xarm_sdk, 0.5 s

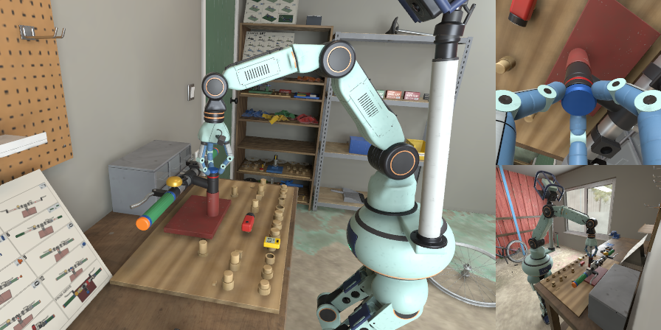R 528 154 1066, 0 1 -100, 100 -1 0, 29, tips 0 -23 146, 21 11 145, -19 11 146. Base. Camera 283 1038 1410, 14 -93 -34, -98 -17 5
arm.set_servo_cartesian([527.8, 153.8, 1066.4, 179.8, -0.6, 89.4])
arm.set_gripper_position(176)
arm.move_thumb(0.0, -22.6, 145.9)
arm.move_index(20.6, 11.4, 145.4)
arm.move_middle(-19.2, 10.8, 145.8)
base.move(0.0, 0.0, 0.0)

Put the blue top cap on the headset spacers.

arm.set_servo_cartesian([527.7, 153.7, 1054.6, 179.8, -0.6, 89.3])
arm.set_gripper_position(81)
arm.move_thumb(0.0, 0.8, 133.5)
arm.move_index(-5.5, -5.9, 128.1)
arm.move_middle(7.0, -5.4, 128.5)
base.move(0.0, -0.2, 0.0)
